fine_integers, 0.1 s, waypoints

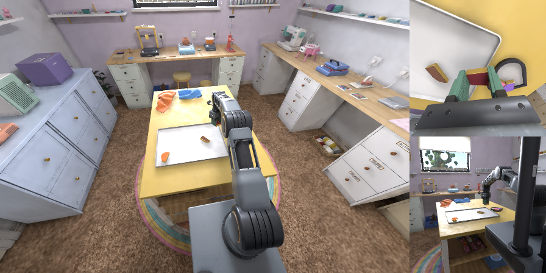R 662 -45 80, 0 0 -100, 51 -86 0, 39. Base. Camera -2 153 701, 66 -11 -74, -17 -98 0
66205,-4451,8007,30255,8382,14,3850,0,0,0

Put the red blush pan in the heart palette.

65722,-7262,7945,31023,4767,18,3528,1,0,1
